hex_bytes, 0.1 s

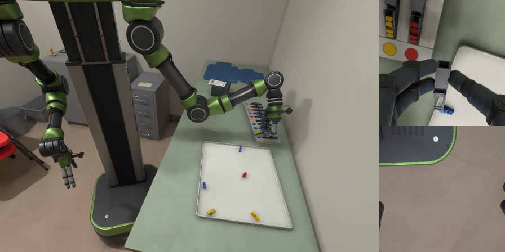R -565 824 621, 7 99 -13, 33 -15 -93, 126, tips 0 -75 146, 12 74 147, -12 74 147. L 381 565 689, 4 100 3, 10 3 -99, 10, tips 0 15 145, 12 -13 147, -12 -13 147. Base. Camera 1476, 2 62 79, 100 -3 0

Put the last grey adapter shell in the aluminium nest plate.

80080080080080080000080080080080080080080080080089F6D87F87F984F802FFF800800800800800800800800800800800800
